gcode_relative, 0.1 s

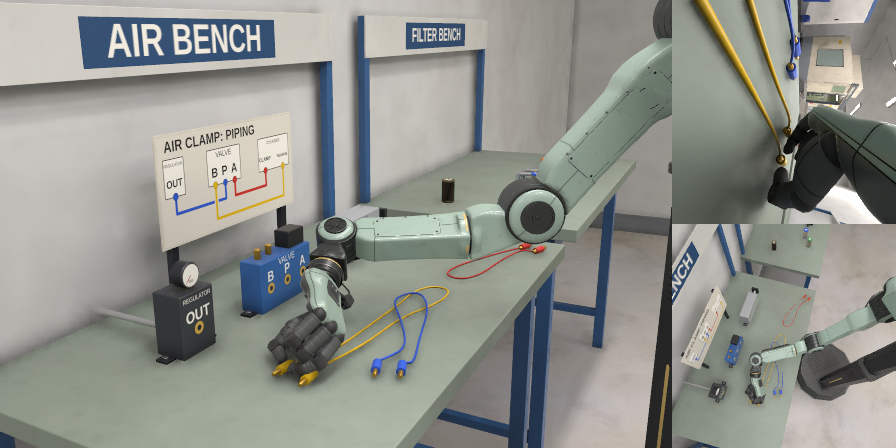R -10 701 10, -33 75 -58, -93 -37 5, 14, tips 22 31 129, 23 76 130, 8 52 89, -14 48 80. Base. Camera -975 743 500, 96 -13 -26, -14 -99 -2

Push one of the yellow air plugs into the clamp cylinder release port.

G91 G1 X-0.3 Y0.6 Z-1.3 A0.0 B0.2 C0.3 S8.6
M100 (thumb) 0.0 1.2 -1.0
M100 (index) 0.2 -1.4 0.0
